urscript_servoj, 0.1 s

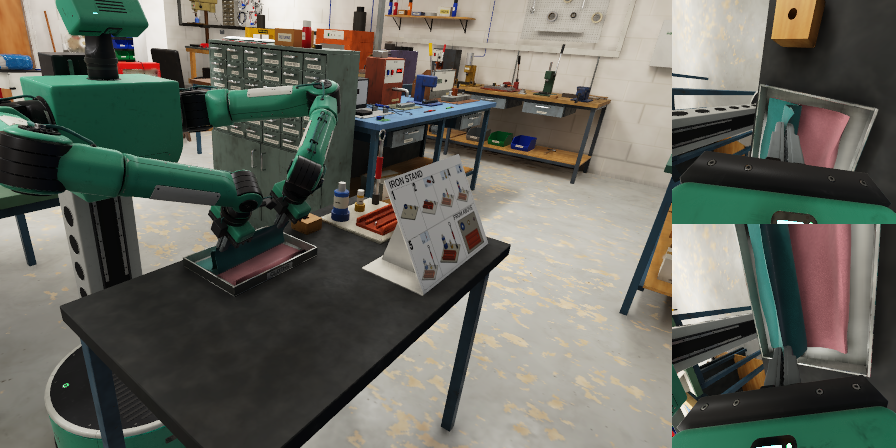R joints 95 11 -108 90 -52 78 158, 459 54 907, -53 9 -84, 85 4 -53, 2. L joints 103 44 -119 106 118 -92 144, 456 251 910, -53 11 -84, 85 1 -53, 2. Torso joints 602. Base. Camera 1272 -530 1404, -57 72 -40, 77 64 6
servoj([1.6540, 0.1918, -1.8778, 1.5623, -0.9083, 1.3567, 2.7494]) # right
rq_move(250) # right
servoj([1.7991, 0.7594, -2.0746, 1.8422, 2.0512, -1.6014, 2.5057]) # left
rq_move(250) # left
set_torso([0.602])
set_base([0.000, 0.000, 0.0000])

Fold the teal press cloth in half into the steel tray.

servoj([1.6145, 0.1651, -1.8928, 1.4606, -0.9042, 1.3873, 2.7035]) # right
rq_move(253) # right
servoj([1.7476, 0.7217, -2.0748, 1.7429, 2.0466, -1.6027, 2.4504]) # left
set_base([0.000, 0.000, -0.0001])
